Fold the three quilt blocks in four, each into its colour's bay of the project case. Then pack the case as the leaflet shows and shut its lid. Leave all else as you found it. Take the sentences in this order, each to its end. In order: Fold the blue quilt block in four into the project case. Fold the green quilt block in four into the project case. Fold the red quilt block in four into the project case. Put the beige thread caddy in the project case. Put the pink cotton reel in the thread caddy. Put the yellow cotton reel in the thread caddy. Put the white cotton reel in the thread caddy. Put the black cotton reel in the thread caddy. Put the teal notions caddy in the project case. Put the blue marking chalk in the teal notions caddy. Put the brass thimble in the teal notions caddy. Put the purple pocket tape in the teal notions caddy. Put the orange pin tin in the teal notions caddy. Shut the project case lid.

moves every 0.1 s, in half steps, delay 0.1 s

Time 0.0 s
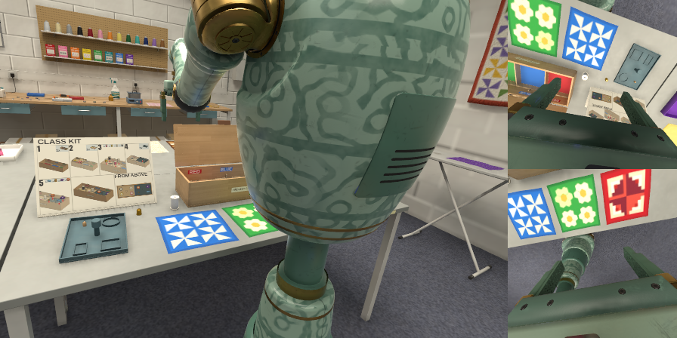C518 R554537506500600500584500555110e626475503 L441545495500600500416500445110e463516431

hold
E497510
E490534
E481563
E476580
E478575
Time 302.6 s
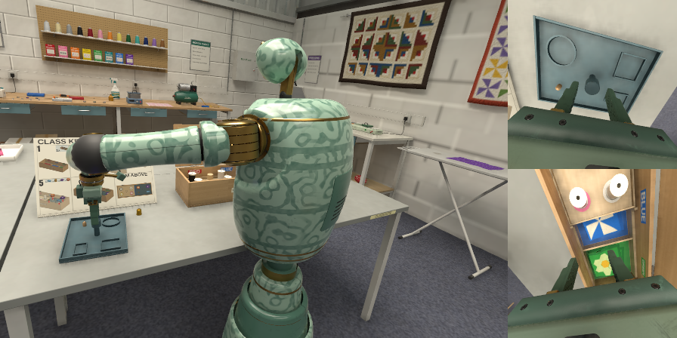C518 R504599579500600500452500588055e573562590 L381630457500600500544500410050e418552399

L501534499
L503516500
hold
hold
hold
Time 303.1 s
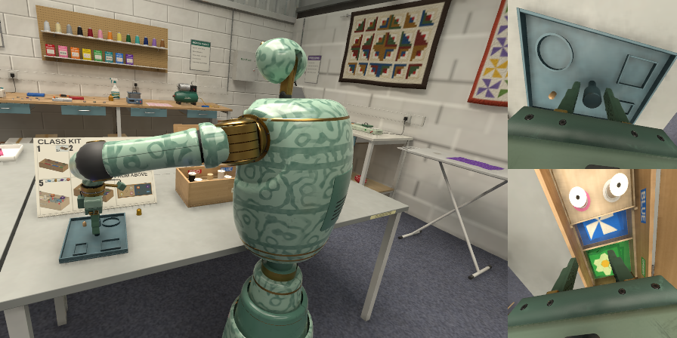C518 R504599579501600501453500588055e573562590 L381637457500600500544500410044e419556401

L500500500500500500460
L501500499500500500460
L501500499500500500460
L501498499500500500490
L500498500500500500490
L500498500500500500490
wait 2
L501478499
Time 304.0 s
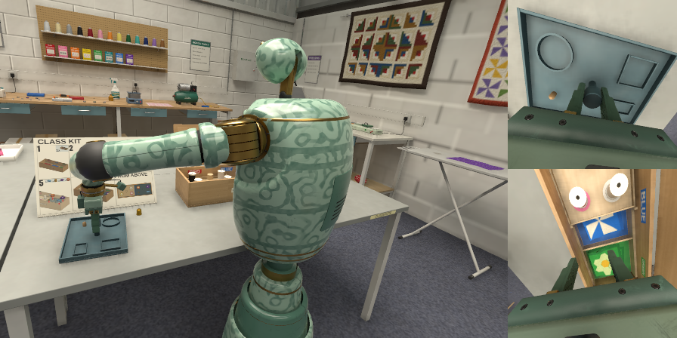C518 R504599579501600501453500588055e573562590 L381637457500600500544500410027e419556401

L501456499
L501436501501492501500
L506428503500482500500
L510430507500472500500
L516440510500466500500
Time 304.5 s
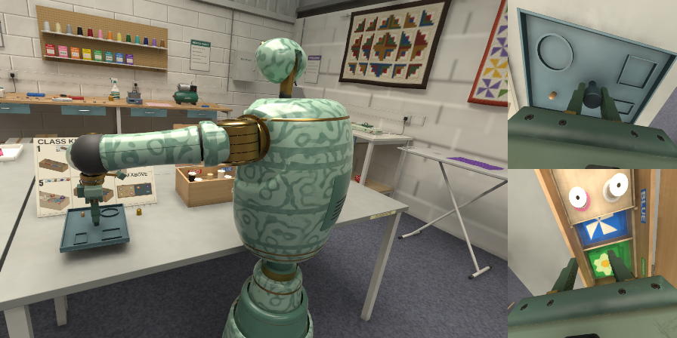C518 R504599579501600501453500588055e573562590 L382626458500600500550500413027e418550398

L520450511500464500500
L523458514500464500500
L521468515501466499500
L520476514501466499500
L520480514500464500500
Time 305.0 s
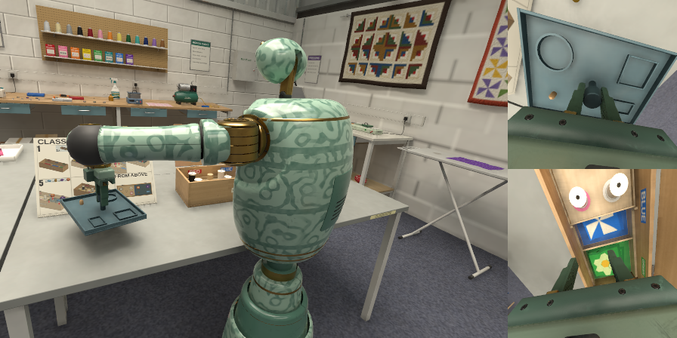C518 R504599579501600501453500588055e573562590 L387614461500600500575501434027e418546397

L520482514500464500500
R501498501 L523482514500466500500
L524484515500466500500
L524484518500466500500
L523486517500466500500
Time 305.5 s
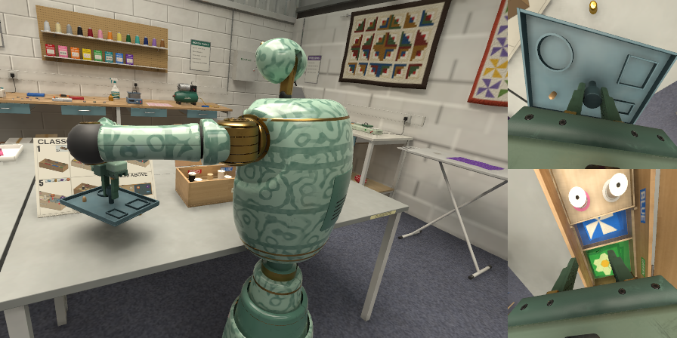C518 R504599579501600501453500588055e573562590 L392609465500600500593500462027e418545397

L523488517500466500500
R501500499 L524488518500466500500
L524488518500466500500
L524490518500464500500
L526492517500464500500
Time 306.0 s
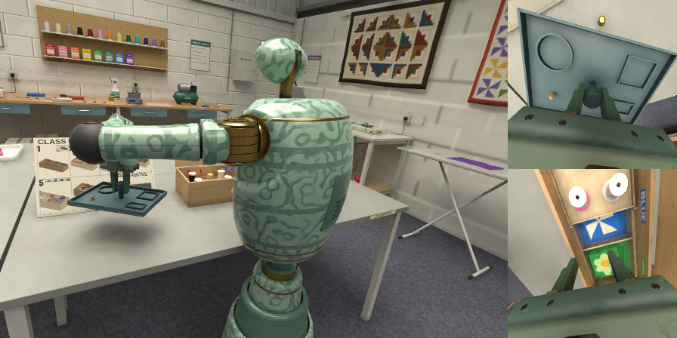C518 R504599579501600501453500588055e573562590 L398606469499600500600501494027e417545400

L527492515500466500500
L526492517501466499500
L527492518501466499500
L527494515500464500500
L526494517500466500500
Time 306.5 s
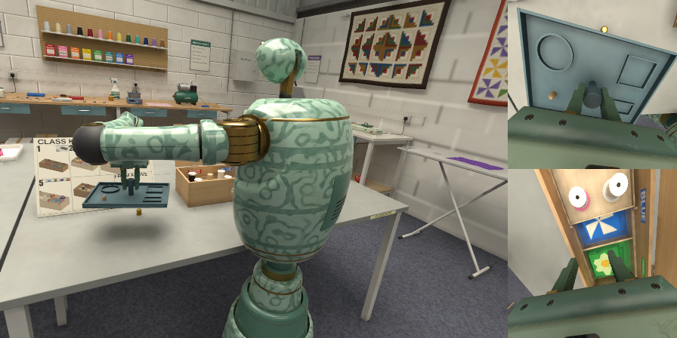C518 R504599579501600501453500588055e573562590 L405605474500600500596500527027e417547403

L526494517500466500500
L527494515500466500500
L529494514500464500500
L527494515500464500500
L529496517500466500500
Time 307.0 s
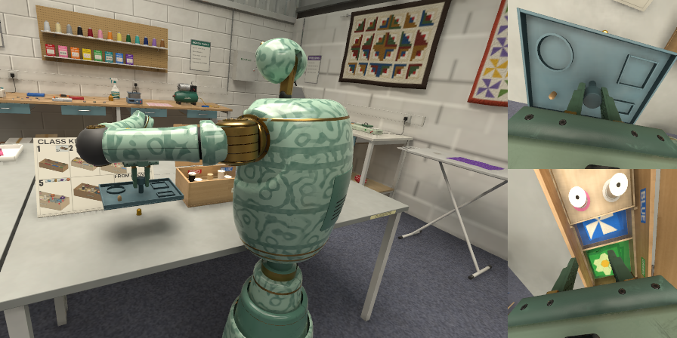C518 R504599579501600501453500588055e573562590 L412604478500600500582500557027e417549406

L529496517500466500500
L530496515500466500500
L530496515500466500500
L530494515500464500500
L529494514500464500500
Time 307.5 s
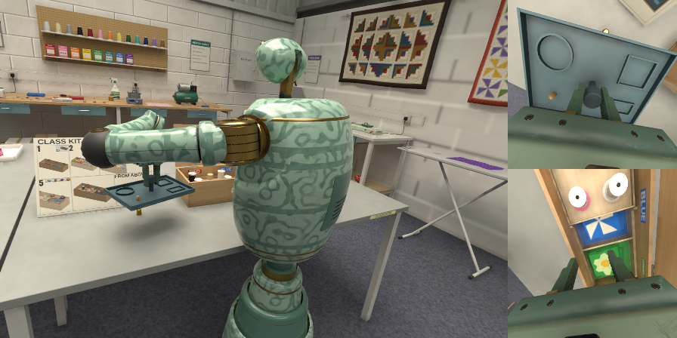C518 R504599579501600501453500588055e573562590 L420603483499600500559501581027e417551411

L529496514500466500500
L529496514500466500500
L530496515500466500500e505520521
L530496515500464500500
L530498515501464499500
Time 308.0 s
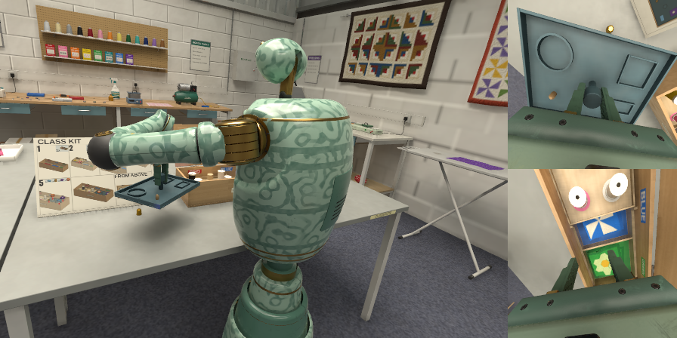C518 R504599579501600501453500588055e573562590 L427602487500600499529501596027e418555416

L531498514500466500500
L533498515500466500500
L531496516500466500500e503506523
L533496515500466500500e502498521
L530496512500466500500e500492520
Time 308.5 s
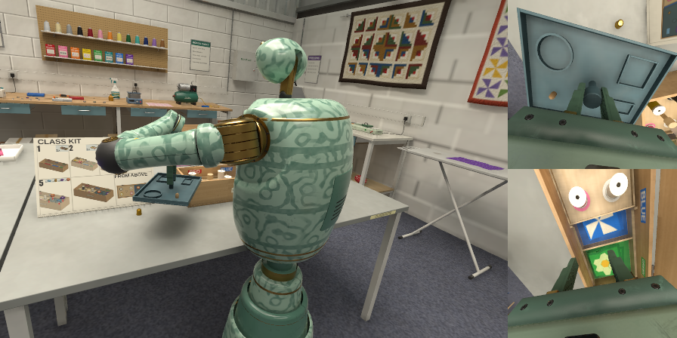C518 R504599579501600501453500588055e573562590 L435602491500600500496500600027e419558422

L526498511500472500500e500494517
L517498508500480500500e500496511
L510498504e500498506
Le500498500
L501498499500500500500
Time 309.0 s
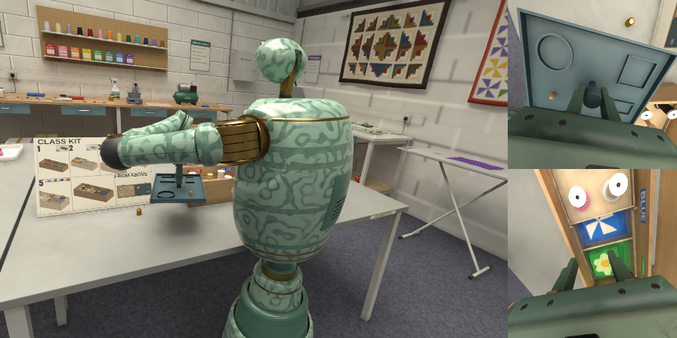C518 R504599579501600501453500588055e573562590 L441602494500600499474501597027e419557426

hold
hold
B500501496
B500502489
B500503481
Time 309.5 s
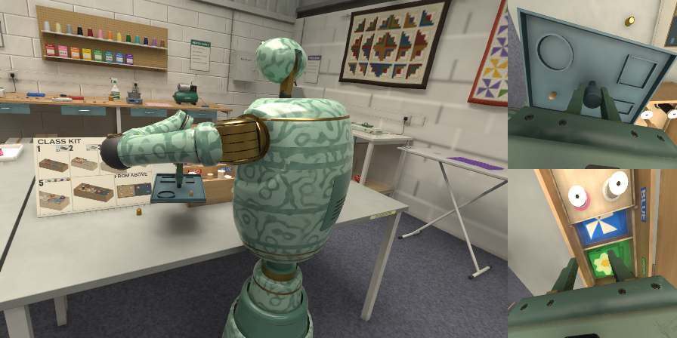C518 R505599579501600501454500589055e573562589 L441602494500600499475501597027e419557426

L501498499500498500500 B499504473
B499505465
B499507458
B499508451
L500498500 B500509444
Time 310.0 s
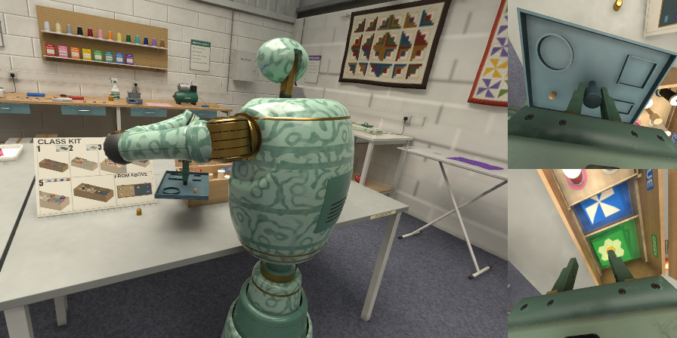C518 R519599580501600500465500594055e587562582 L445602503500600499486501599027e415557437

B500510438
B499511433
B499511429
B499512425
B499513421
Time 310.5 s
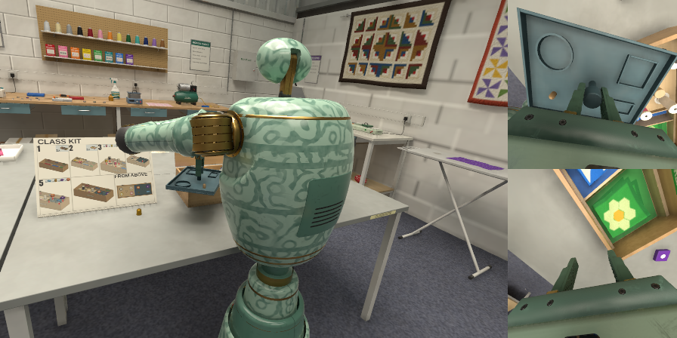C518 R546599577501600500489500599055e612562563 L457602520500600499511501599027e411557462

B499513418
B499513416
B499514415
B499514415
B500513416
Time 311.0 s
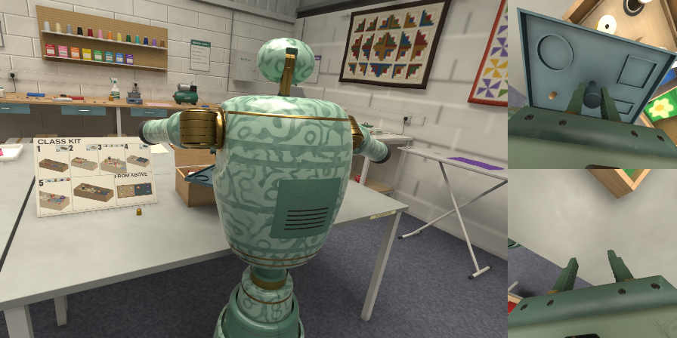C518 R579600563501600500519500598055e637562531 L476602536499600499541501591027e415557494

B500513418
B499513420
B499513422
B499512426
B499511430
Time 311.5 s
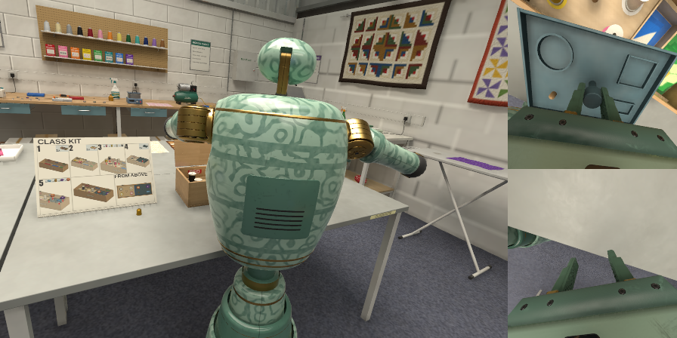C518 R605599540501600500548500588055e651562492 L499602546499600500566501575027e428557524

B499510435
B499510441
B499509447
B500507454
B500506461
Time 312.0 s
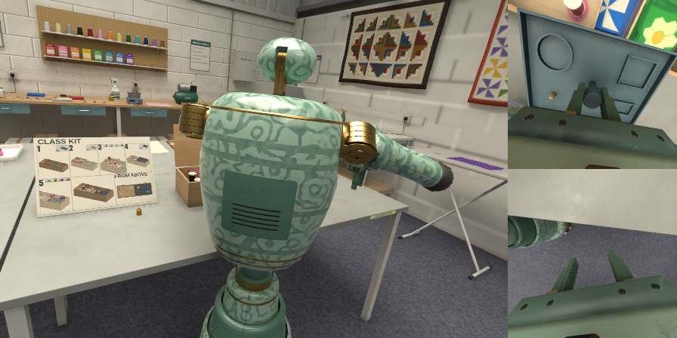C518 R619599519501600500566500575055e653562461 L517602548499600500581501559027e444557543

B499505468
B499504476
B500503484
B500501492
hold
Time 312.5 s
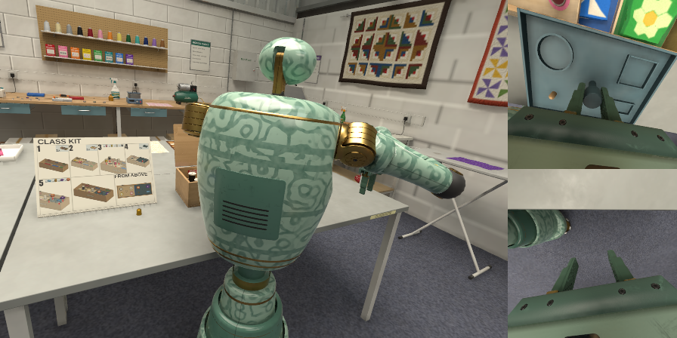C518 R624599510501600500573500569055e652562446 L525602548499600500586501551027e453557551

hold
hold
hold
hold
hold
E504500
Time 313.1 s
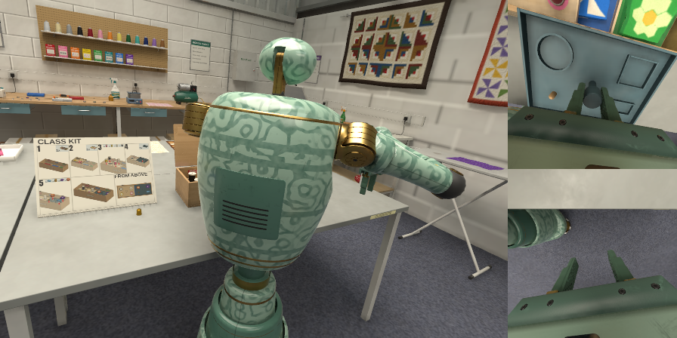C518 R624599510501600499573500569055e652562446 L525602548499600500586501551027e454557551

E523500
E554500
E587500
E611500
E618500
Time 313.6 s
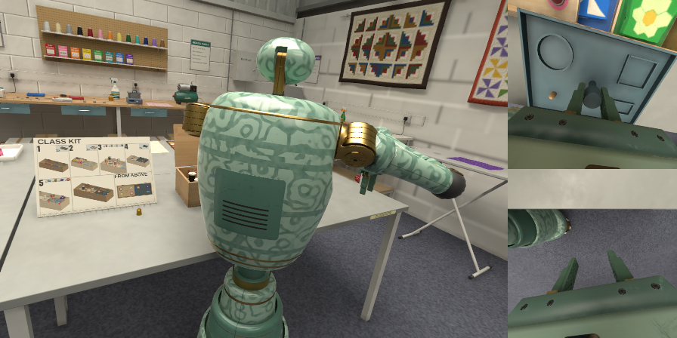C518 R624599510501600499573500569055e652562446 L525602548499600500586501551027e454557551

E606500
E576500
hold
hold
hold
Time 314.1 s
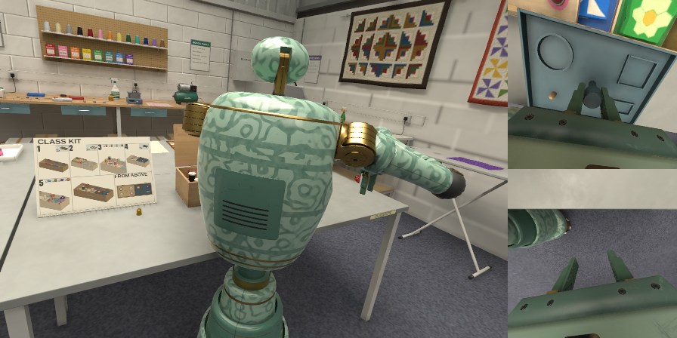C518 R624599510501600499573500569055e652562446 L525602548499600500586501551027e454557551

hold
hold
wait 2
L498498514
L497498532
L494498552
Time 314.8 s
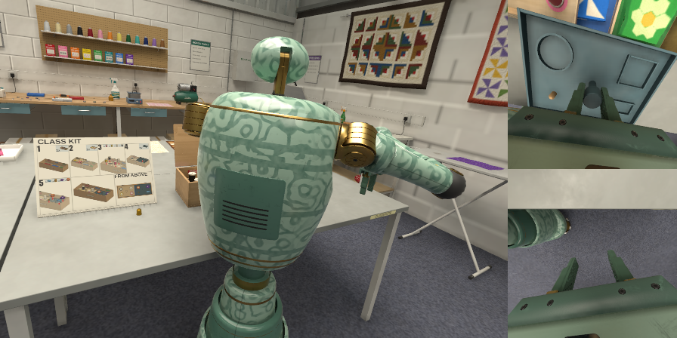C518 R624599509501600499573500569055e652562446 L525602550499600500586501551027e453557551

L493498566
L490498573
L488498573
L486498573
L486496573
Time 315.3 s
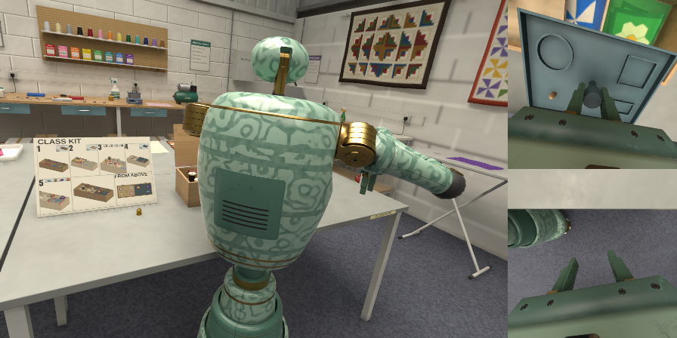C518 R624599510501600499573500569055e652562446 L522602568499600499586501551027e452554551

L486496571
L485496568
L482498574
L479500576
L481506566
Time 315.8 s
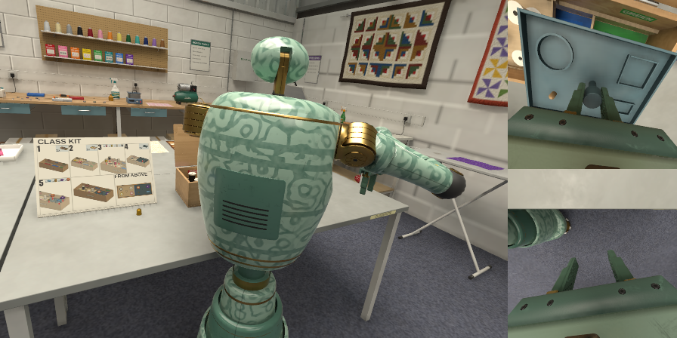C518 R624599510501600499573500569055e652562446 L518602588499600499586501551027e455551552

L484510550502498498500
L491514531
L496514513
L500508502
L500502498
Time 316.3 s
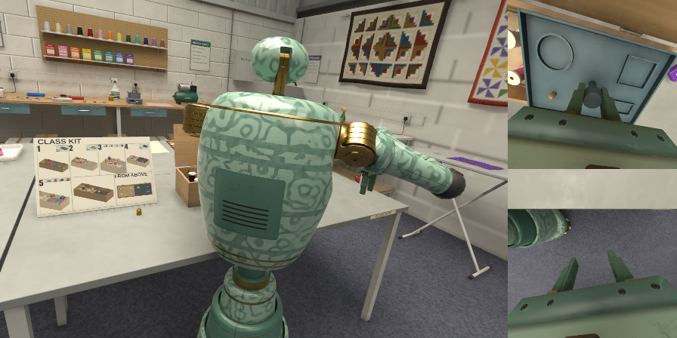C518 R624599510501600499573500569055e652562446 L515606597500600500586500551027e458551552

hold
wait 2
L498500498
L498502498500502500500
L498504498
L498506498
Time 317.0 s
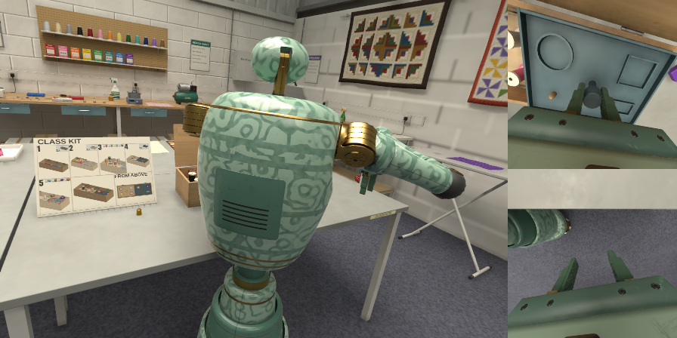C518 R624599510501600499573500569055e652562446 L515607597500600500586500551027e458552552

L498508498
L498510500
L500510500
L500510498
L500510498
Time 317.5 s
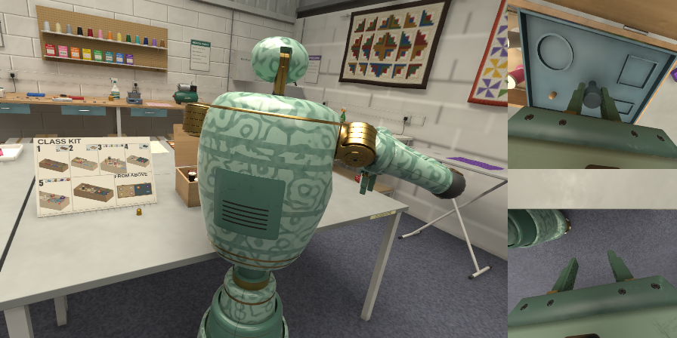C518 R624599510501600499573500569055e652562446 L515610597500600500586500551027e458553552

L498510500
L500508500
L500508500
L502508498
L500508498
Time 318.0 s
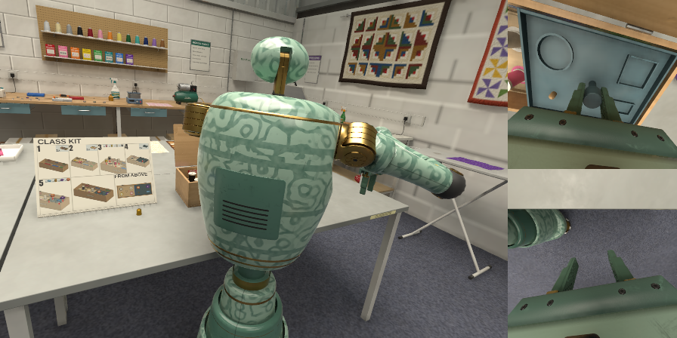C518 R624599510501600499573500569055e652562446 L515613597500600500586500551027e458555552

L500508498
L500510500
L500510500
L500508500
L500508500
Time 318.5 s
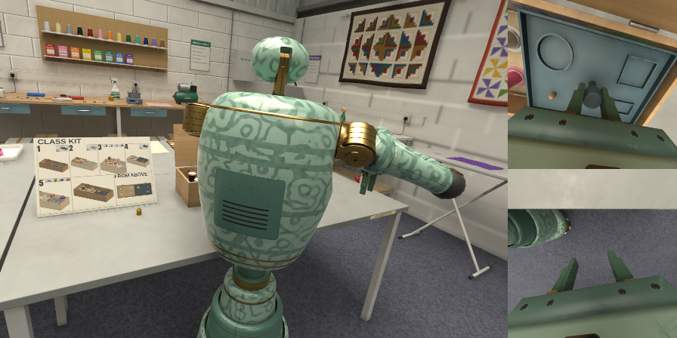C518 R624599510501600499573500569055e652562446 L515616597500600500586500551027e459556551

L500510500
L500510498
L498510498
L498508498
L500508500
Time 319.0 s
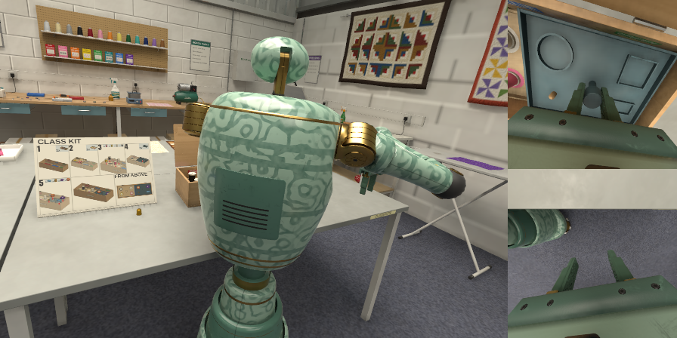C518 R624599510501600499573500569055e652562446 L515619597500600500586500551027e459558551

L500510500
L500510498
L500508498
L500496498
hold
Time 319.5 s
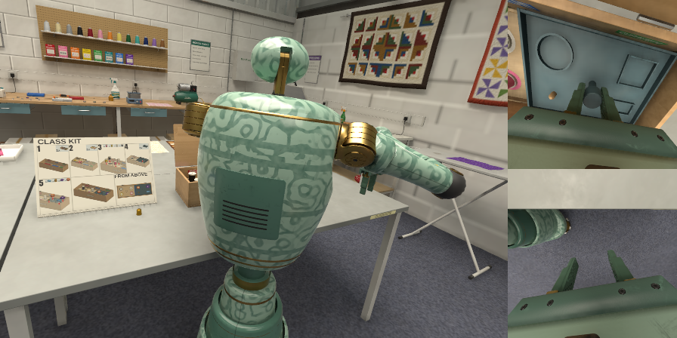C518 R624599510501600499573500569055e652562446 L515622597499600499586501551027e461559551

hold
hold
L500498500
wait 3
L502496500
hold
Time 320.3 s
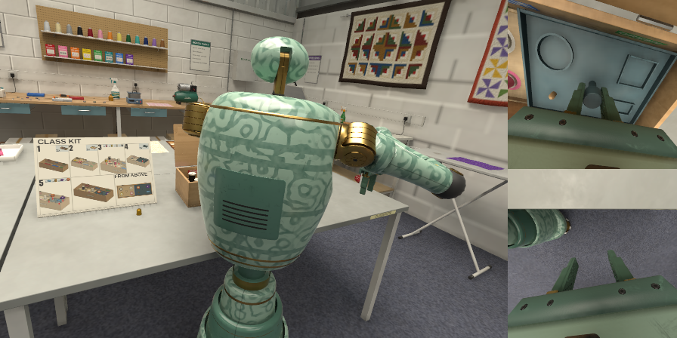C518 R624599510501600499573500569055e652562446 L515621597500600500586500551027e460559551

L502496500
L502498500
L502498502
hold
L500496500
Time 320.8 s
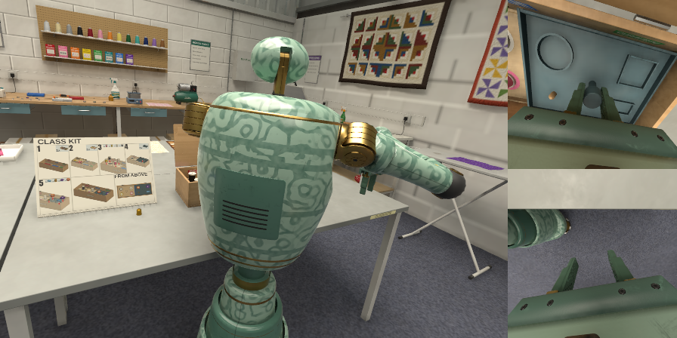C518 R624599510501600499573500569055e652562446 L516621598500600500586500551027e461559551

hold
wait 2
L498502500
L500506500
L500508498
L500506498
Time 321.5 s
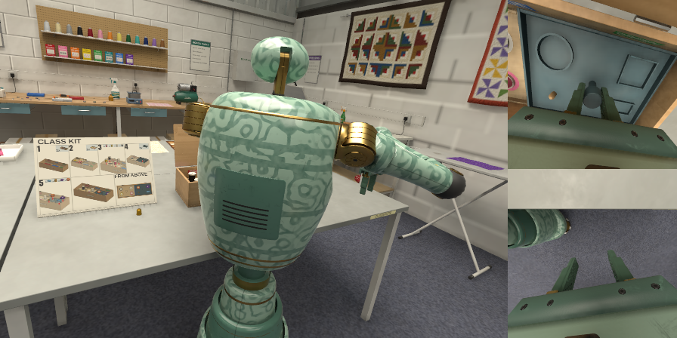C518 R624599510501600499573500569055e652562446 L516622598500600500586500551027e461560551

L498506500
L500506500
L500508498
L500508498
L498506498
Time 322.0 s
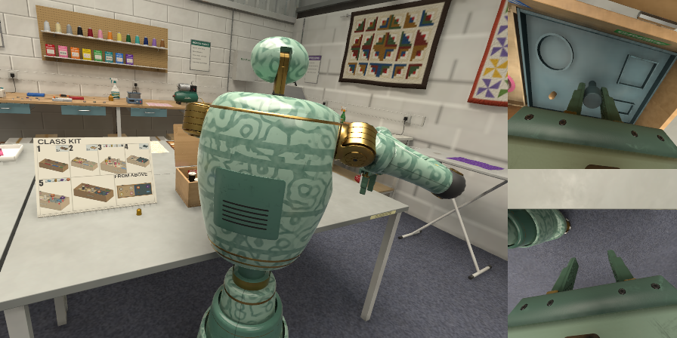C518 R624599510501600499573500569055e652562446 L516624598500600500586500551027e462561550

L498506498
L498506500
L500506500
hold
L500498500
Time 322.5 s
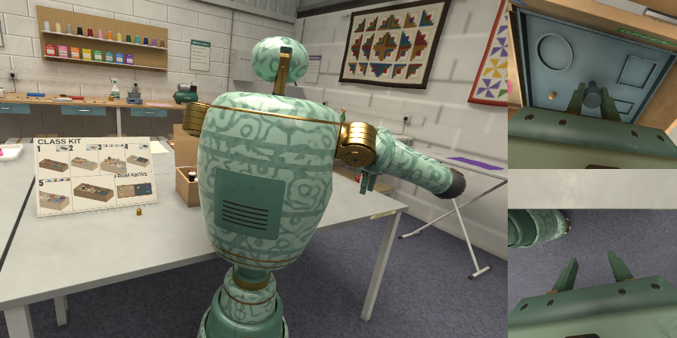C518 R624599509501600500573500569055e652562446 L516626598500600500586500551027e462562550

hold
hold
hold
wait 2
L500500498500500500517
hold
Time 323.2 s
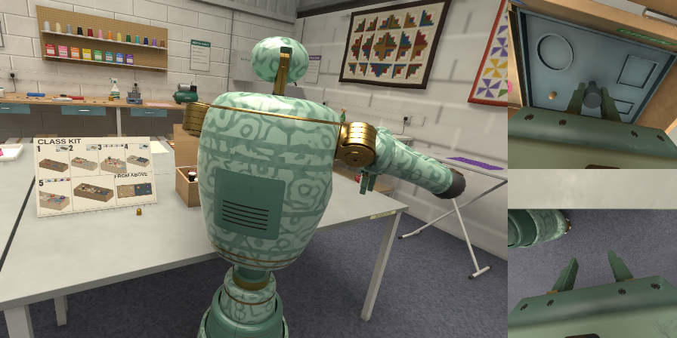C518 R624599510501600499573500569055e652562446 L516626598500600500586500551027e462562550

hold
hold
L498496500
L498478500
L500456500
L499430494500500500505
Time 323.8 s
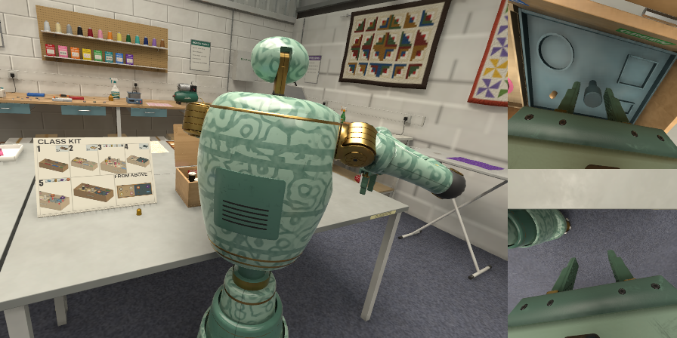C518 R624599510501600499573500569055e652562446 L516624598500600500586500551044e461561550

L498412486500500500503
L491406468
L482408450
L470420446
L461430451
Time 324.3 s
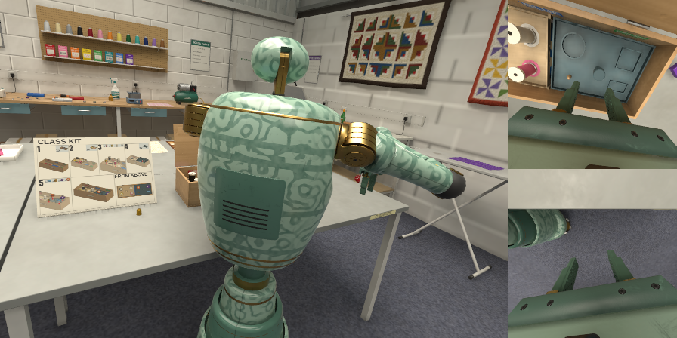C518 R624599510501600499573500569055e652562446 L514603592500600501586499551047e453550552

L450438449
L438442445498500502505
L429446442
L423448441498500500497
L419452440
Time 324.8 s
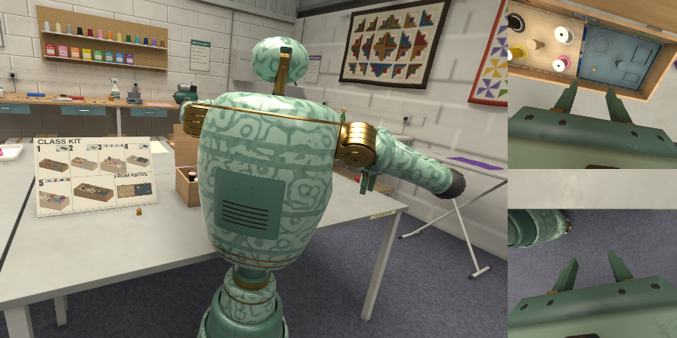C518 R624599510501600499573500569055e652562446 L500586578500600501586499551052e434542549

L417458440
L415462439
L415466439
L416470444498500502500
L418474446
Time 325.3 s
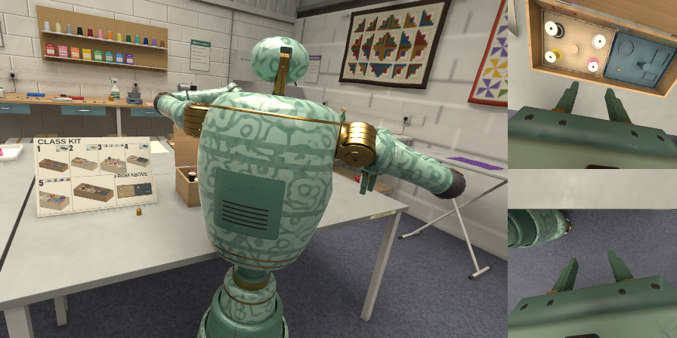C518 R624599510501600499573500569055e652562446 L478575563501600501586499551049e412537536

L417476452
L412476457
L407478462
L405480464
L400480469
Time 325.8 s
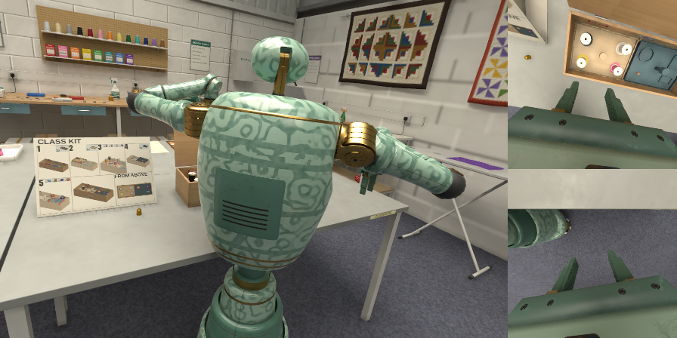C518 R624599510501600500573500569055e652562446 L455569551500600501586499551049e395535516

L397480475
L394482478
L391484482
L393488484
L395490485e488482423
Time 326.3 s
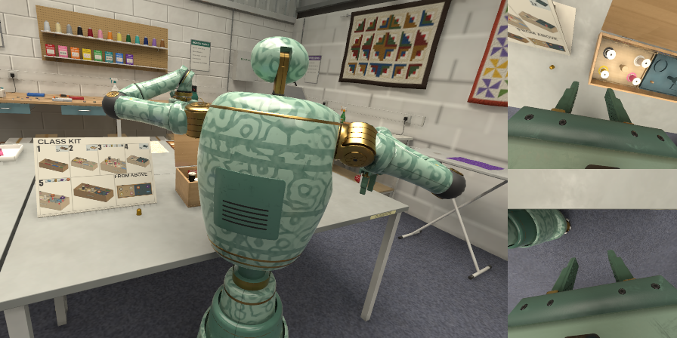C518 R624599509501600500573500569055e652562445 L428564544501600500586499551049e385538493

L395490487e492468426
L394492489e498468439
L398496491
L400500492498500502500
L400500494496500499500
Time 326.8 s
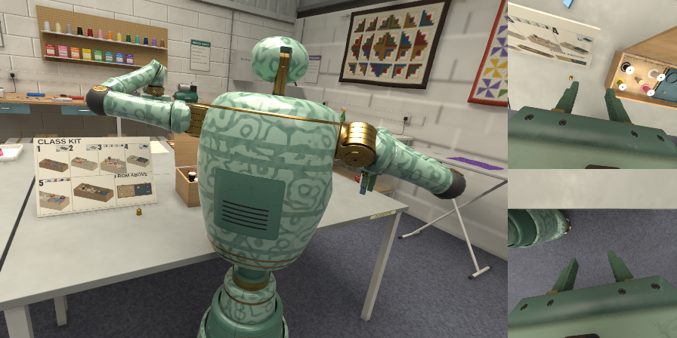C518 R624599509501600500573500569055e652562446 L401562541501600500586499551049e383532475

L399504498496500499500
L396506503496500499500e501488506
L395508507496500499500e501492518
L395510511496500499500e501492531
L396510513e503492543
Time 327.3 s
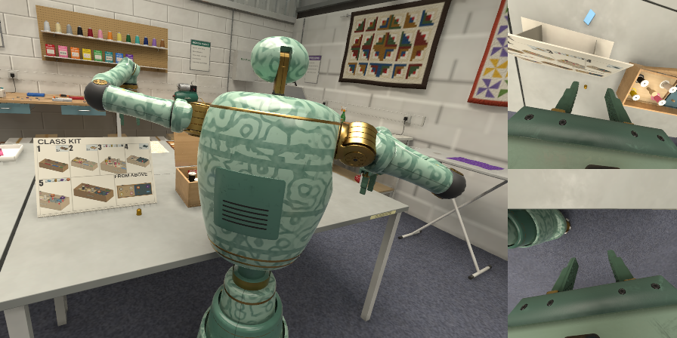C518 R624599509501600500573500569055e652562445 L374563541503600496586499551049e384528475

L413510512498500502500e503496543
L436510510498500502500
L463504504
hold
hold
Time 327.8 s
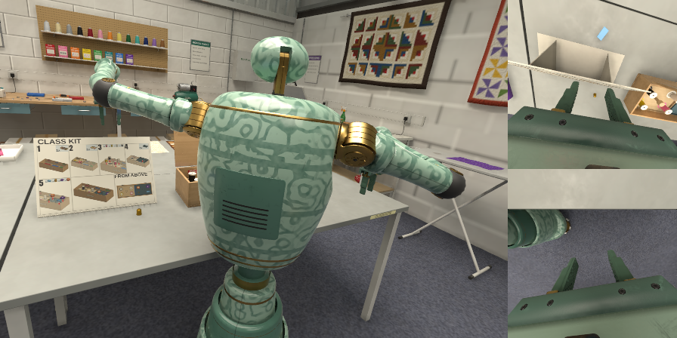C518 R624599510501600499573500569055e652562445 L355566544504600494586500551049e384527484

hold
L498500500
Le502486500
Le506470499
Le509460497
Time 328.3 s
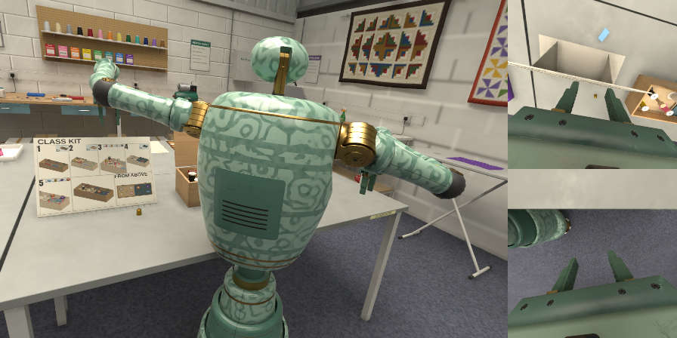C518 R624599510501600499573500569055e652562446 L354566544503600494586500551049e385526484

Le510454500
Le512450502
Le515450505
Le519450509
Le522450514
